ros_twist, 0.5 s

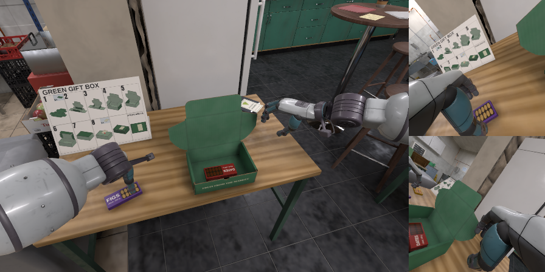R 690 -238 974, 36 22 -91, 77 47 42, 56, tips 21 19 153, 30 96 155, 6 96 154. L 668 331 877, -1 0 -100, -96 -27 1, 72, tips 21 -12 153, 30 -104 155, 6 -104 154. Base. Camera 159 185 1505, 71 -20 -68, -28 -96 -1

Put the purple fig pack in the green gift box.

right_twist: {linear: {x: 0.000, y: 0.000, z: 0.000}, angular: {x: 0.00, y: 0.00, z: 0.00}}
right_gripper: {position: 0.057}
right_thumb: {thumb_x: 0.000, thumb_y: 0.000, thumb_z: 0.000}
right_index: {index_x: 0.000, index_y: 0.000, index_z: 0.000}
right_middle: {middle_x: 0.000, middle_y: 0.000, middle_z: 0.000}
left_twist: {linear: {x: 0.003, y: 0.062, z: -0.016}, angular: {x: 0.01, y: -0.01, z: 0.05}}
left_gripper: {position: 0.072}
left_thumb: {thumb_x: 0.000, thumb_y: 0.000, thumb_z: 0.000}
left_index: {index_x: 0.000, index_y: 0.000, index_z: 0.000}
left_middle: {middle_x: 0.000, middle_y: 0.000, middle_z: 0.000}
cmd_vel: {linear: {x: 0.000, y: 0.000}, angular: {z: 0.000}}
